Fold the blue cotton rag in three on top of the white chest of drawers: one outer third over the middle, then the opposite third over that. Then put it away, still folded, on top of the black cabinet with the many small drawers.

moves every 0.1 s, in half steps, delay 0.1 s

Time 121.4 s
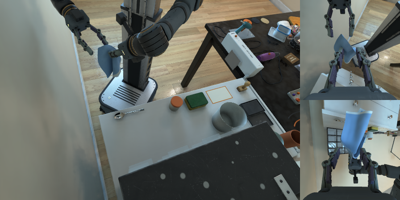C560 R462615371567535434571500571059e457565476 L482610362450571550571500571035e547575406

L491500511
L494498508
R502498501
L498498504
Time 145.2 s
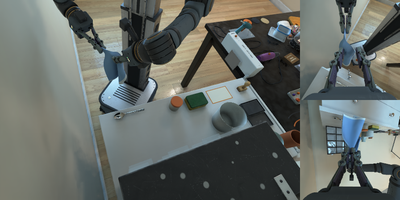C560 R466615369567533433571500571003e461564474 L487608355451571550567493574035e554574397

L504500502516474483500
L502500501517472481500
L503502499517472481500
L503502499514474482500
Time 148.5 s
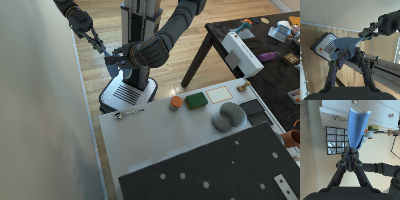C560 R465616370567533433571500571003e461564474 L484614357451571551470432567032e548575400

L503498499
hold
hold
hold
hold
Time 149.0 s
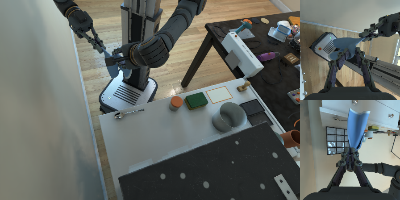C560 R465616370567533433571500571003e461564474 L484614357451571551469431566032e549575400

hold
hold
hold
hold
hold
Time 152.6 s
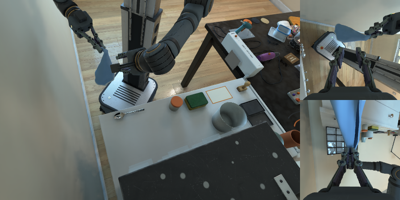C560 R465615370567533433571500571003e460564475 L488616352451571550469432566035e554574396

hold
hold
hold
hold
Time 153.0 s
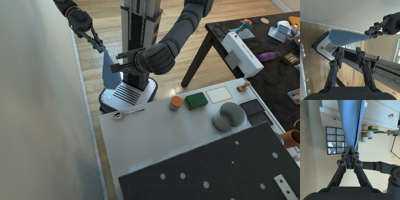C560 R465615370567533433571500571003e460564475 L488616352451571550469432566035e554574396

hold
hold
hold
hold
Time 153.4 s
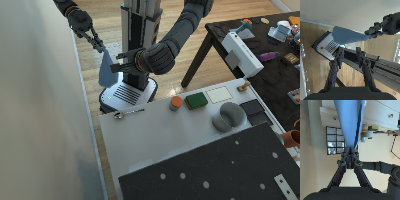C560 R465615370567533433571500571003e460564475 L488616352451571550469432566035e554574396

hold
hold
hold
hold
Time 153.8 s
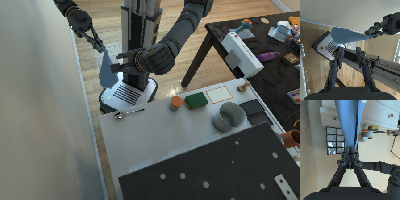C560 R465615370567533433571500571003e460564475 L488616352451571550469432566035e554574396

hold
hold
hold
hold
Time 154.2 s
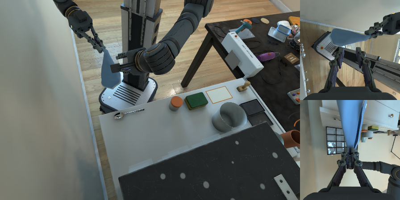C560 R465615370567533433571500571003e460564475 L488616352451571550469432566035e554574396

hold
hold
hold
hold
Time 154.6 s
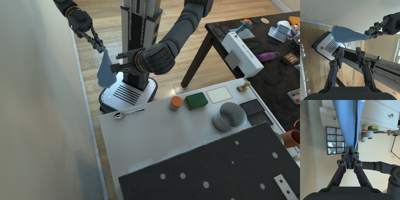C560 R465615370567533433571500571003e460564475 L488616352451571550469432566035e554574396

hold
hold
hold
hold
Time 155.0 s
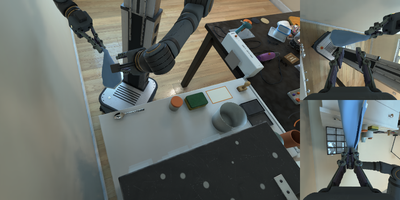C560 R465615370567533433571500571003e460564475 L488616352451571550469432566035e554574396

hold
hold
hold
hold
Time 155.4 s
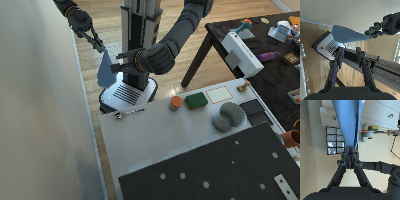C560 R465615370567533433571500571003e460564475 L488616352451571550469432566035e554574396

hold
hold
hold
hold
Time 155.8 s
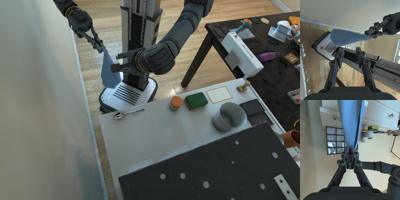C560 R465615370567533433571500571003e460564475 L488616352451571550469432566035e554574396

hold
hold
hold
hold
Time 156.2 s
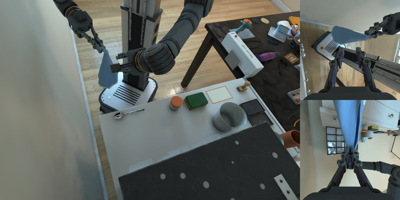C560 R465615370567533433571500571003e460564475 L488616352451571550469432566035e554574396

hold
hold
hold
hold
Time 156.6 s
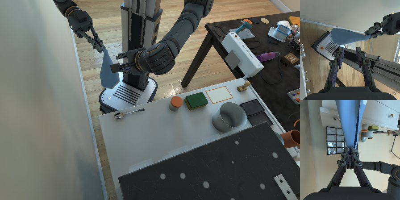C560 R465615370567533433571500571003e460564475 L488616352451571550469432566035e554574396

hold
hold
hold
hold
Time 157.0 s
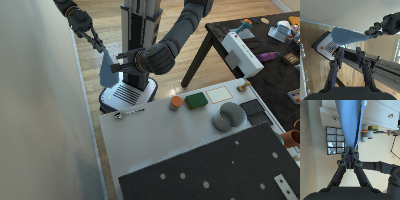C560 R465615370567533433571500571003e460564475 L488616352451571550469432566035e554574396

hold
hold
hold
hold
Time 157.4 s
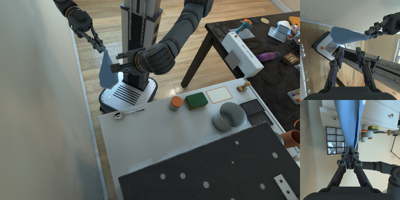C560 R465615370567533433571500571003e460564475 L488616352451571550469432566035e554574396

hold
hold
hold
hold
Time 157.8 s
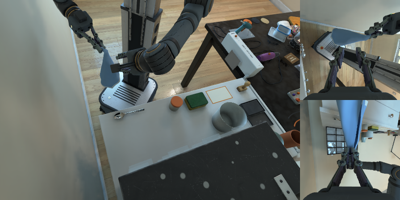C560 R465615370567533433571500571003e460564475 L488616352451571550469432566035e554574396

hold
hold
hold
hold
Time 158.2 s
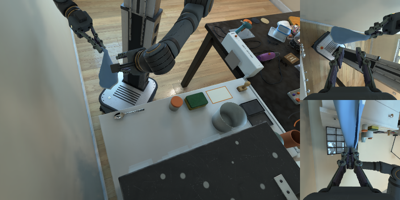C560 R465615370567533433571500571003e460564475 L488616352451571550469432566035e554574396

hold
hold
hold
hold
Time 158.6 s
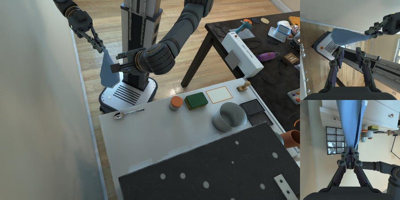C560 R465615370567533433571500571003e460564475 L488616352451571550469432566035e554574396

hold
hold
hold
hold
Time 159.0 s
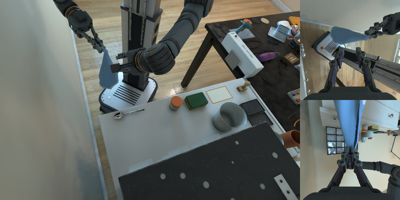C560 R465615370567533433571500571003e460564475 L488616352451571550469432566035e554574396

hold
hold
hold
hold
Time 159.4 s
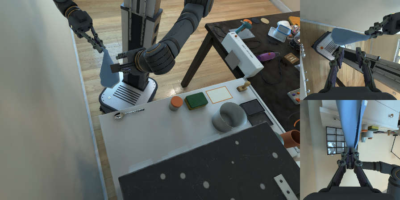C560 R465615370567533433571500571003e460564475 L488616352451571550469432566035e554574396

hold
hold
hold
hold
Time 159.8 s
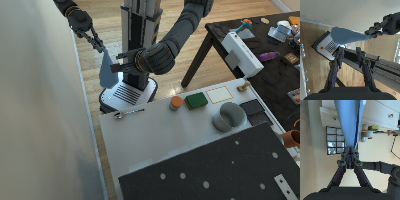C560 R465615370567533433571500571003e460564475 L488616352451571550469432566035e554574396

hold
hold
hold
hold
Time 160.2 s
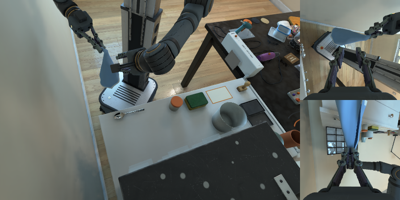C560 R465615370567533433571500571003e460564475 L488616352451571550469432566035e554574396

hold
hold
hold
hold
